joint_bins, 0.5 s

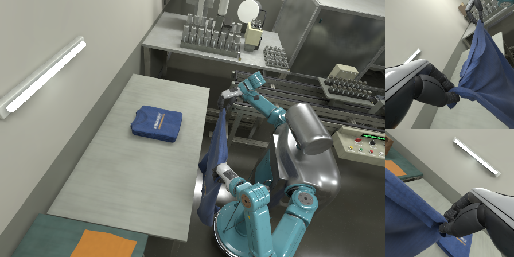R joints 94 45 -34 123 77 -109 58, 425 -189 486, 15 17 -97, 97 16 17, 0, tips 16 35 126, 22 51 126, 6 50 127. L joints 83 61 -27 114 103 -85 5, 422 231 486, 19 -24 -95, -61 74 -30, 0, tips 16 -40 125, 20 -52 125, 6 -48 126. Torso joints 335. Base. Camera 548 682 1219, 1 -69 -73, -98 -15 13

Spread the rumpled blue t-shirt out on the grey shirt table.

137 128 133 134 134 122 135 0 128 128 128 128 128 128 128 128 128 132 130 136 135 131 125 134 0 128 128 128 128 128 128 128 128 128 93 128 128 128
